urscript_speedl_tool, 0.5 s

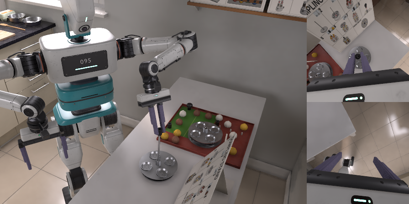R -403 819 787, 0 100 0, -89 0 -45, 128. L 39 747 891, 19 91 -38, -90 0 -44, 21. Base. Camera 1758, 1 56 83, 100 -2 0

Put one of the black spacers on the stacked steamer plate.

speedl(in_tool([0.000, 0.000, 0.000, 0.00, 0.00, 0.00]), a=5) # right
rq_move(0) # right
speedl(in_tool([-0.010, 0.001, 0.024, 0.00, 0.00, 0.00]), a=5) # left
rq_move(222) # left
set_base([0.000, 0.000, 0.000])
